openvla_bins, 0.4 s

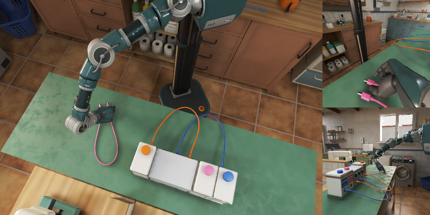R -276 2 1113, -10 -19 98, 98 -16 7, 16, tips 15 25 124, 15 68 125, 6 43 74, -10 40 66, -21 39 59. Base. Camera 1945, 0 -39 -92

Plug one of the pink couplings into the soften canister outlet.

128 133 146 128 128 126 42 128 128 128 128 128 128 128 128 128 128 128 128 128 128 128 128 128 128
